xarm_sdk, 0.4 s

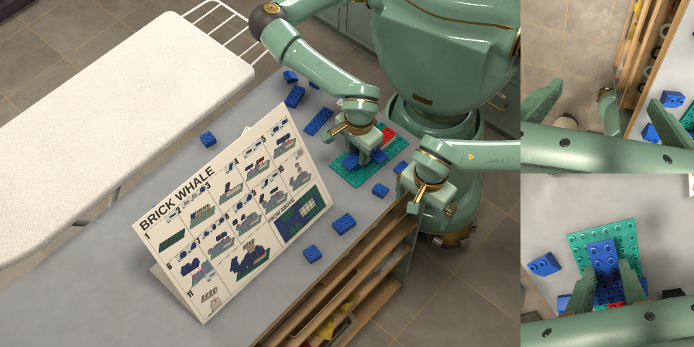R 480 -37 890, 0 0 -100, -29 -96 0, 31. L 554 165 914, -1 1 -100, -20 -98 0, 110. Base. Camera 1298 337 2179, -42 -36 -83, -54 84 -8
right.set_servo_cartesian([479.6, -37.4, 889.9, 179.8, 0.1, -16.6])
right.set_gripper_position(238)
left.set_servo_cartesian([553.8, 165.3, 914.2, -179.8, 0.4, -11.5])
left.set_gripper_position(850)
base.move(0.0, 0.0, 0.0)

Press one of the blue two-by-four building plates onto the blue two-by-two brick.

right.set_servo_cartesian([476.3, -37.5, 889.1, 179.8, 0.1, -16.6])
right.set_gripper_position(160)
left.set_servo_cartesian([553.6, 165.0, 914.4, -179.8, 0.4, -11.5])
base.move(0.0, -0.1, 0.0)
